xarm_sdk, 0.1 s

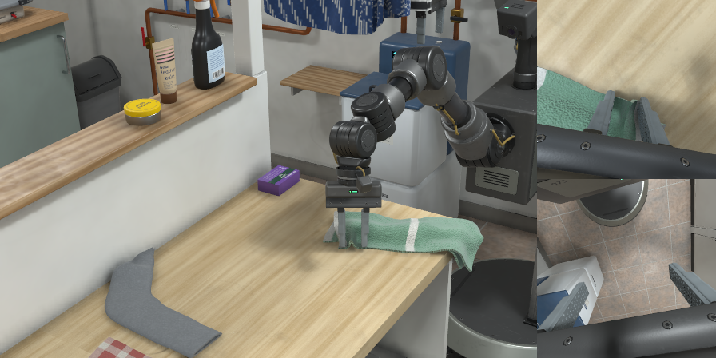R 312 50 207, 0 0 -100, 0 100 0, 110. L 100 867 17, -14 24 -96, 86 51 0, 32. Camera -604 2133 879, 52 -73 -44, -82 -57 -4
right.set_servo_cartesian([312.3, 50.1, 206.9, 180.0, 0.0, -179.9])
right.set_gripper_position(850)
left.set_servo_cartesian([100.1, 867.1, 17.4, 180.0, -16.3, 120.6])
left.set_gripper_position(249)

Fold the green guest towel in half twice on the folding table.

right.set_servo_cartesian([312.5, 51.0, 206.8, 180.0, 0.0, -180.0])
left.set_servo_cartesian([100.0, 867.6, 13.1, 180.1, -15.8, 120.6])
left.set_gripper_position(217)
